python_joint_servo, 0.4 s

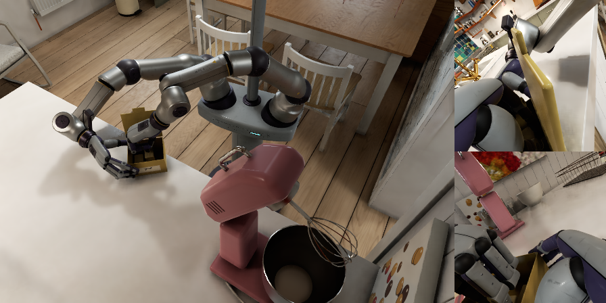R joints 21 55 53 -132 -88 139, 600 -208 47, -49 75 -43, 84 55 0, 106, tips 16 -15 135, 28 116 137, 5 104 138, -17 105 134. L joints -42 52 62 -3 39 -17, 560 -197 51, 5 -8 -100, -54 83 -10, 0, tips 17 -38 137, 24 -65 138, 6 -36 97, -11 -31 88. Camera 1096 345 902, -58 -25 -78, -39 92 0
right.servo_j([0.364, 0.955, 0.924, -2.299, -1.532, 2.435])
right.gripper.move(0.106)
right.move_thumb(0.016, -0.015, 0.135)
right.move_index(0.028, 0.116, 0.137)
right.move_middle(0.005, 0.104, 0.138)
right.move_ring(-0.017, 0.105, 0.134)
left.servo_j([-0.732, 0.904, 1.082, -0.058, 0.677, -0.293])
left.gripper.move(0.000)
left.move_thumb(0.017, -0.038, 0.137)
left.move_index(0.024, -0.065, 0.138)
left.move_middle(0.006, -0.036, 0.097)
left.move_ring(-0.011, -0.031, 0.088)

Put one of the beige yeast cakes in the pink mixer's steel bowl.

right.servo_j([0.364, 0.955, 0.924, -2.303, -1.532, 2.438])
right.gripper.move(0.092)
right.move_thumb(0.017, -0.004, 0.138)
right.move_index(0.028, 0.109, 0.139)
right.move_middle(0.005, 0.100, 0.138)
right.move_ring(-0.017, 0.103, 0.134)
left.servo_j([-0.735, 0.908, 1.042, -0.078, 0.758, -0.277])
left.gripper.move(0.020)
left.move_thumb(0.016, -0.021, 0.136)
left.move_index(0.025, -0.080, 0.138)
left.move_middle(0.005, -0.036, 0.099)
